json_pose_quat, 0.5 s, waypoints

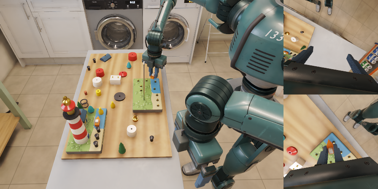R 322 -313 934, 0 0 -100, -70 71 0, 19. L 420 240 1149, 0 0 -100, 0 100 0, 110. Base. Camera 582 422 1595, -18 -67 -72, -96 27 -1
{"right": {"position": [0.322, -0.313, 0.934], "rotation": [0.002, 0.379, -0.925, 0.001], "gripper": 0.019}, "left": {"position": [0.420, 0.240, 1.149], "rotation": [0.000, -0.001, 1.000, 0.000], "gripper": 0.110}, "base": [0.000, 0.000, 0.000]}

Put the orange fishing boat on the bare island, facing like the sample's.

{"right": {"position": [0.334, -0.255, 0.932], "rotation": [0.003, 0.600, -0.800, 0.003], "gripper": 0.000}}
